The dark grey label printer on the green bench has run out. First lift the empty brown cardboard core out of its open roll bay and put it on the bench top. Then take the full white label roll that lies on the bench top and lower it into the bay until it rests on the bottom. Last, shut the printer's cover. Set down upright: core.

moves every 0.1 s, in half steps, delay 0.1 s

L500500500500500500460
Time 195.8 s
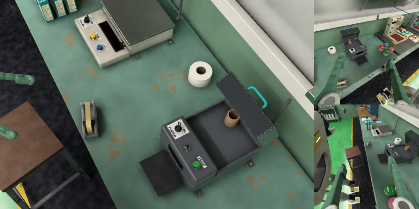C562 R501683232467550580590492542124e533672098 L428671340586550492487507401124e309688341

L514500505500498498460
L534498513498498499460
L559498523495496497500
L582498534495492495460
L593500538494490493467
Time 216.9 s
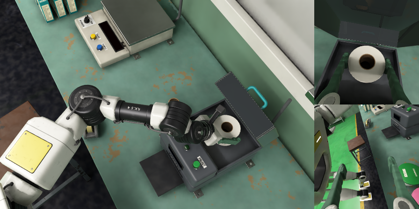C562 R509760236455551573589519542124e545740105 L572778378565567536548500412101e452729373

hold
hold
hold
hold
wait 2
L488480494
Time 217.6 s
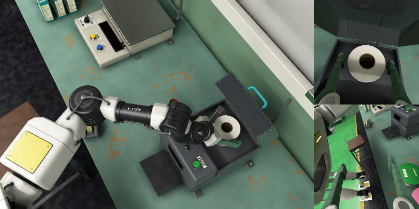C562 R509760236455551573589519542124e545740105 L572779378565567536548500412124e452729373

L476458487
L464438480
L460430479
L465422482e483440498
L474418484e479416490
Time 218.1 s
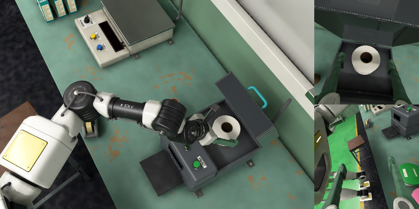C562 R509760236455551573589519542124e544740105 L565767374566566536548500412124e449723375

L486408491500500500500e484412483
L497398497501502498500e493426479
L512396506
L526396514501502498500
L542406523501502498500
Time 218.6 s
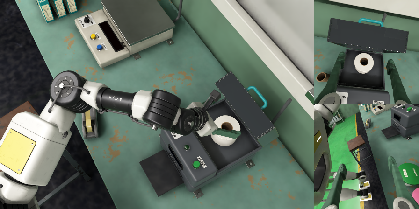C562 R509760236455551573589519542124e545740105 L563741372567565536547500412124e446704370

L554416530501502498500
L564440534
L568462537503500497500
L566490536
L557512532
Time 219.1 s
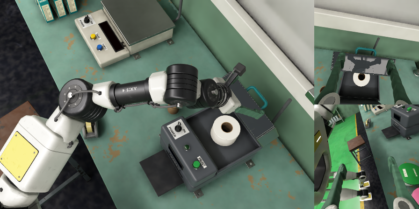C562 R509760236455551573589519542124e545740105 L578722381568564535546500411124e457695357

L545530526
L534538521
L524536515
L517530510
L510518506
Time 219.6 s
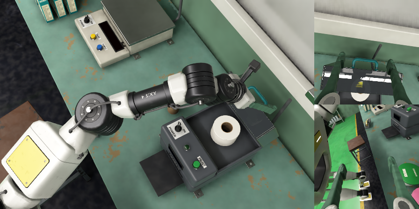C562 R509760236455551573589519542124e545740105 L589728387568564536546500411124e466699350

hold
L500500500500500498500
L500500500
hold
hold
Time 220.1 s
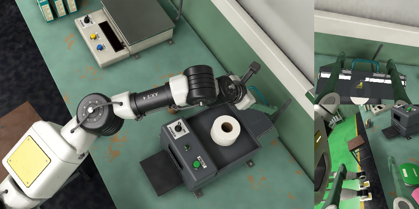C562 R509760236455551573589519542124e544740105 L590731388569563536546500411124e467701351

L488502493
L472506484500500502500
L458512479499500504500
L450518473497500505500
L446528470497500505500
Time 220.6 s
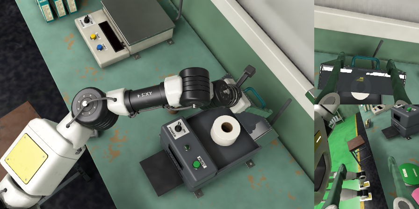C562 R509760236455551573589519542124e544740105 L585732385568564536546500411124e462701357

L444536470497500507500
L446542472496500507500
L448546473496500507500
L450548473498500509500
L448550471498500509500e474500519
